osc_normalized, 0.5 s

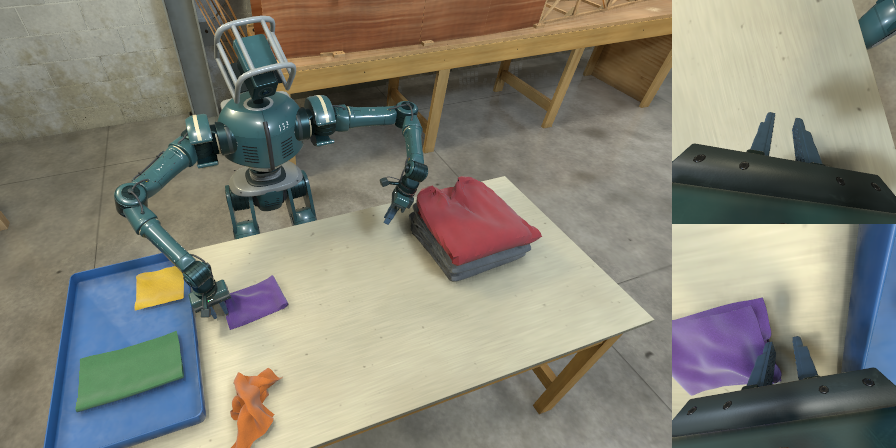R 511 -282 823, -1 11 -99, 11 -99 -11, 26. L 384 356 927, 0 -42 -91, -87 45 -21, 26. Base. Camera 1324 -170 1938, -67 24 -70, 33 94 0

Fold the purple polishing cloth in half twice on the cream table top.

[0.008, -0.064, 0.152, -0.073, -0.012, -0.001, 0.54, 0.000, 0.000, 0.000, 0.000, 0.000, 0.000, 0.53, 0.000, 0.000, 0.000]
